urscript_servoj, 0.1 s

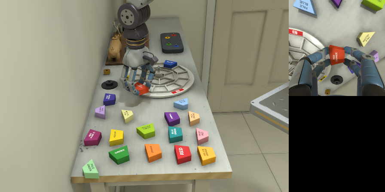R joints -27 51 102 0 27 -73, 719 257 66, 0 0 -100, -18 98 0, 33, tips 18 -24 146, 18 25 146, -18 24 146, -18 -23 146. Torso joints 520. Base. Camera 14 685 550, 71 -45 -54, -56 -83 -5
servoj([-0.4744, 0.8952, 1.7763, 0.0021, 0.4673, -1.2756])
rq_move(189)
set_thumb([0.018, -0.024, 0.146])
set_index([0.018, 0.025, 0.146])
set_middle([-0.018, 0.024, 0.146])
set_ring([-0.018, -0.023, 0.146])
set_torso([0.520])
set_base([0.000, 0.000, 0.0000])

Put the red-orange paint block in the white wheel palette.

servoj([-0.4612, 0.8924, 1.7839, 0.0015, 0.4624, -1.1225])
rq_move(219)
set_thumb([0.018, -0.013, 0.142])
set_index([0.018, 0.010, 0.141])
set_middle([-0.018, 0.009, 0.142])
set_ring([-0.018, -0.009, 0.141])
set_base([0.000, 0.000, -0.0001])
